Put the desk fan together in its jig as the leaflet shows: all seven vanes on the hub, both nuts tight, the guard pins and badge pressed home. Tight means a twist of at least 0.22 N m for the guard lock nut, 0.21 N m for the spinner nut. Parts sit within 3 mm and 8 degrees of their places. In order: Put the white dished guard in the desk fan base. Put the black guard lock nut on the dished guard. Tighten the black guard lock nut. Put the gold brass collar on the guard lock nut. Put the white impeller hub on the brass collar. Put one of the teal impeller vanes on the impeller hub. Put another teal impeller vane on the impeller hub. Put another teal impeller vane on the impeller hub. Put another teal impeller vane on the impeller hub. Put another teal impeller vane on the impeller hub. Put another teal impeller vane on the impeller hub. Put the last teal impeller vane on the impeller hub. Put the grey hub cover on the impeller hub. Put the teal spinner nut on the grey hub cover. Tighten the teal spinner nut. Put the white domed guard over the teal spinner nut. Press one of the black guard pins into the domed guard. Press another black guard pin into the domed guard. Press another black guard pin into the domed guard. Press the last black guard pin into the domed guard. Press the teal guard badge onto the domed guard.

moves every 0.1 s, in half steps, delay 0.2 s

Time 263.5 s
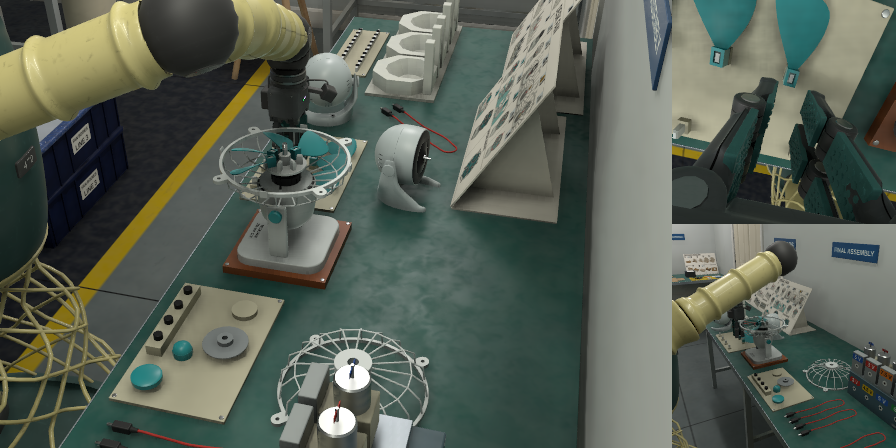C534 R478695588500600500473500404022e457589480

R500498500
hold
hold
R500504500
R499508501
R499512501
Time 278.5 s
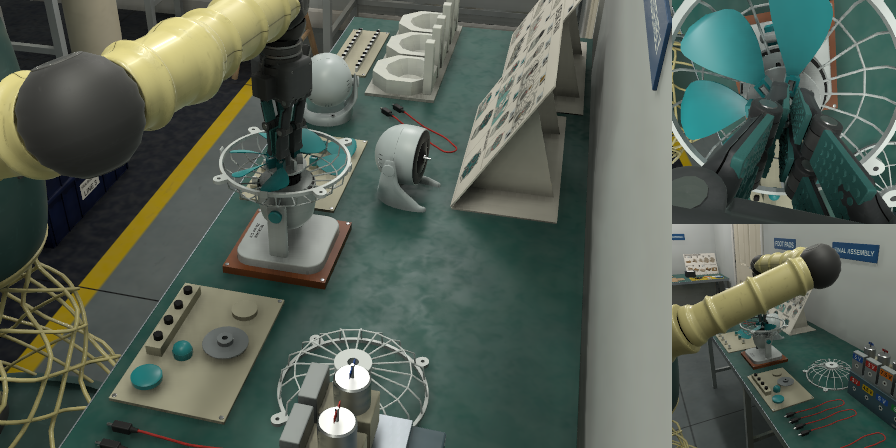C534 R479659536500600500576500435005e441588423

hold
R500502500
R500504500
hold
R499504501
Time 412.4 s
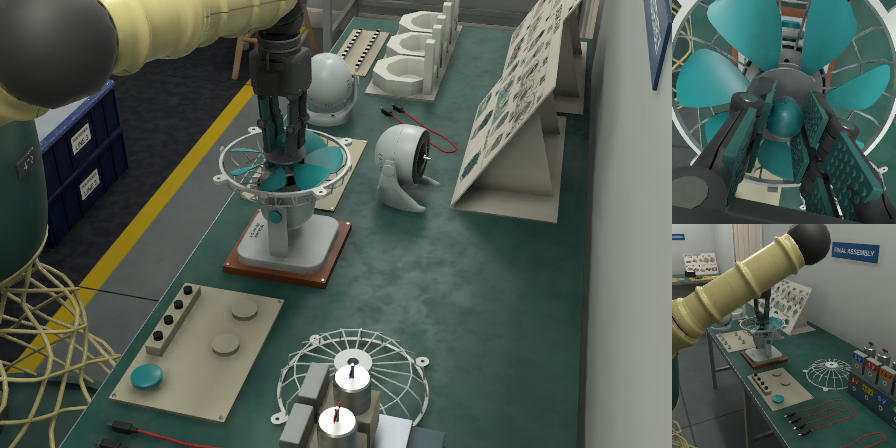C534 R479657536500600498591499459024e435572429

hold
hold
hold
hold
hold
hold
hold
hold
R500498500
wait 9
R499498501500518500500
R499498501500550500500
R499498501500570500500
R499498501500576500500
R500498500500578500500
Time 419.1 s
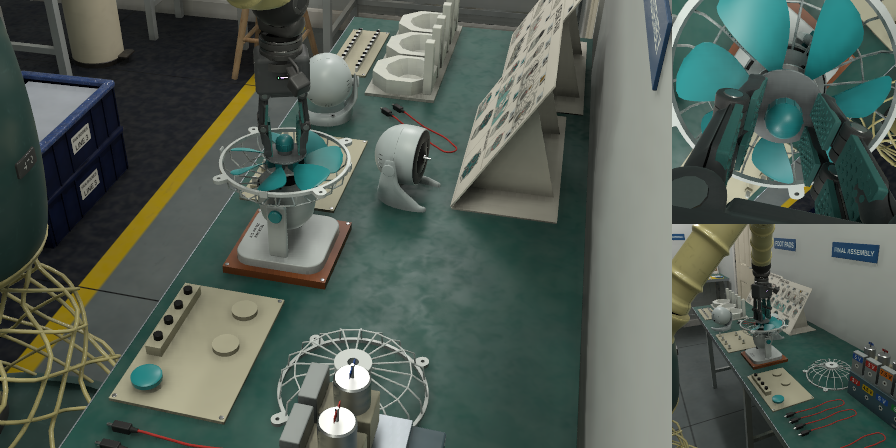C534 R479657536499600501402499483039e416538455

R500500500500440500500
R499500501499440501500
R499500501499440501500
R500500500500440500500
R500502500501440501500
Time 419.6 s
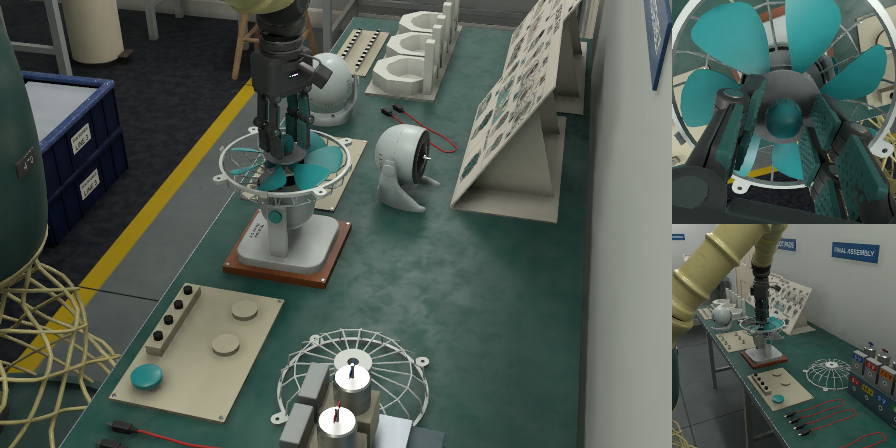C534 R479657536499600500427499431039e422546446

R500500500501440501500
R500500500500440500500
R499500501500440500500
R500500500500440500500
R500500500500440500500
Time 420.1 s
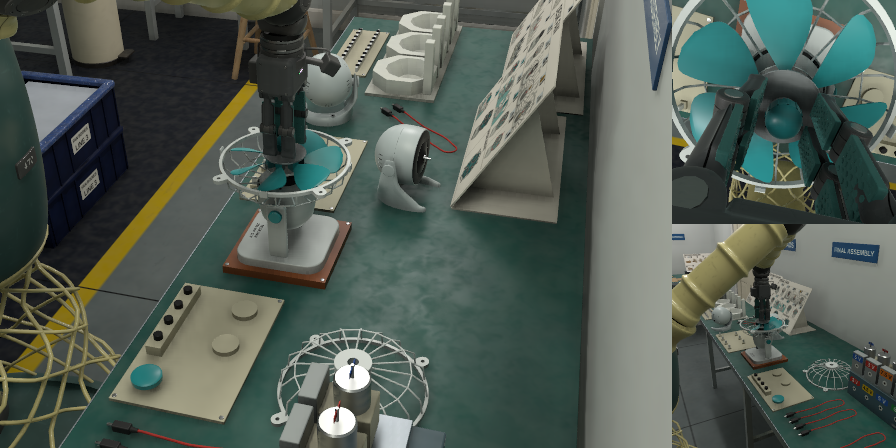C534 R479657536499600499483499401039e428557437

R500500500500440500500
R499500501500442500500
R499500501500442500500
R500502500500440500500
R500500500499440501500
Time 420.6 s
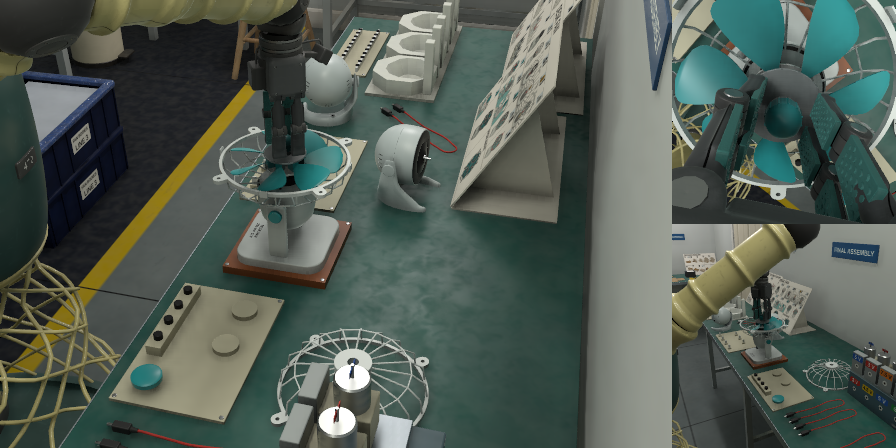C534 R479657536500600498539499408039e431564432

R500500500500440500500
R499500501500440500500
R499500501500440500500
R501500501500454500500
R500500500500478500500
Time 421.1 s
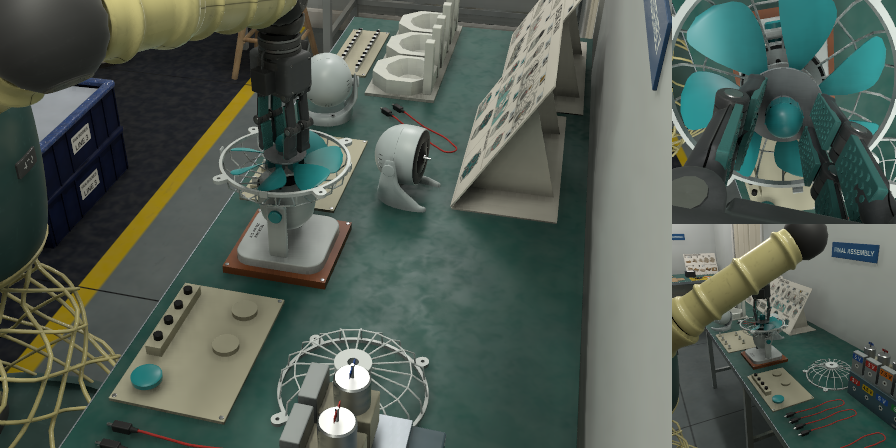C534 R479657536500600498584499445039e435571429

hold
hold
R501500501
hold
hold
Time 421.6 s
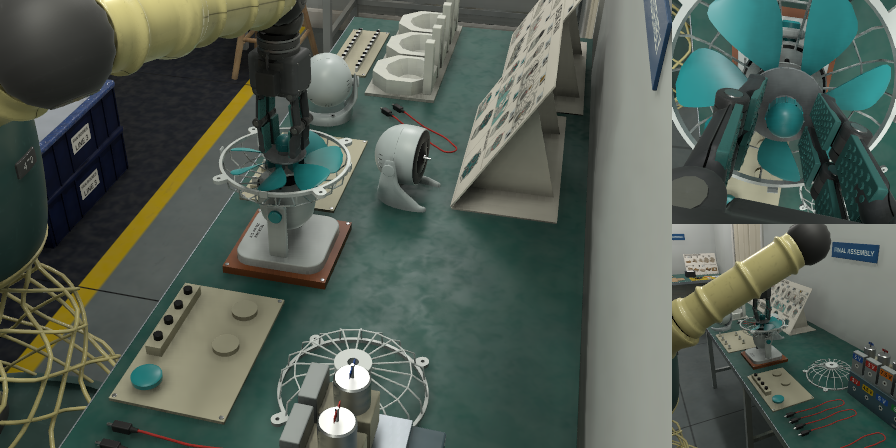C534 R479657536501600498591499459039e435572428

hold
R500500500500500500461
hold
hold
hold
hold
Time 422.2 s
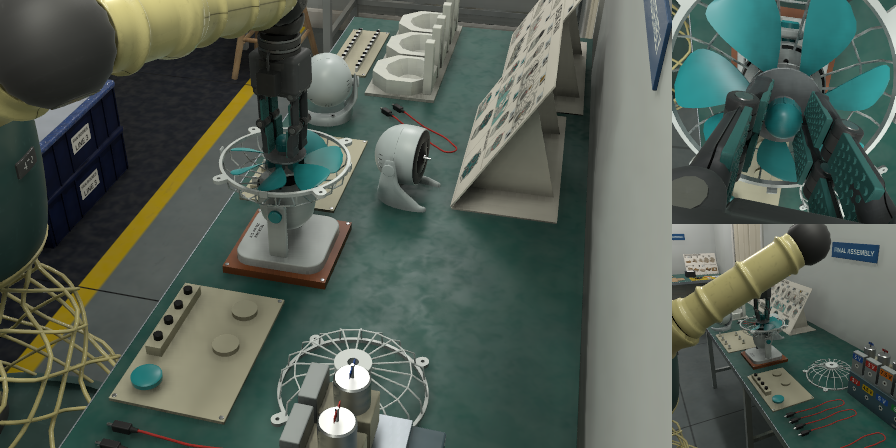C534 R479657536501600498591499459024e435573428

hold
hold
hold
hold
R499500501
hold
hold
hold
hold
hold
R500500500
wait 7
R500500500500518500500
R500500500500550500500
R499500501500572500500
R499500501500578500500
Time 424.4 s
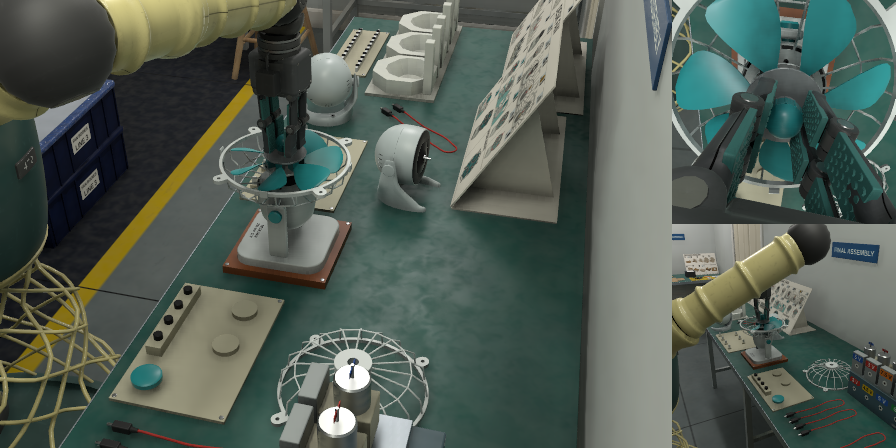C534 R479657536501600498586499449024e434570429

R499500501500578500500
R499500501500578500500
R499500501500578500500
R500500500500576500500
R500500500500576500500
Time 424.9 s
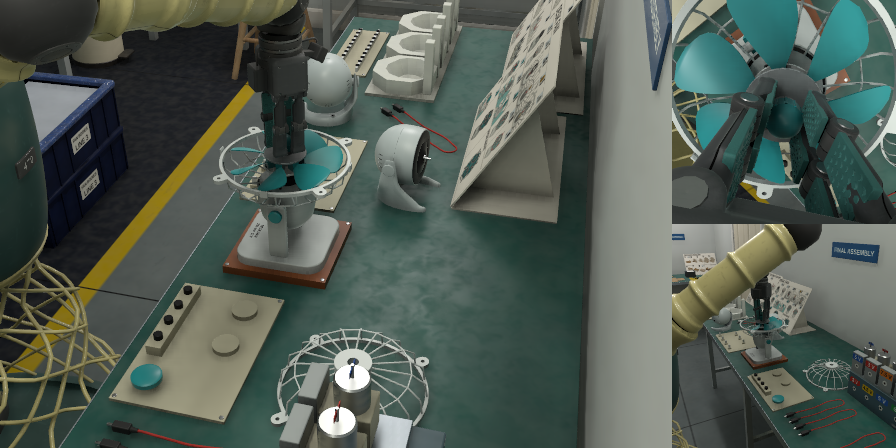C534 R479657536499600498529499404024e430560435

R499500501500578500500
R499500501500578500500
R499500501500578500500
R499500501500578500500
R500500500499578499500
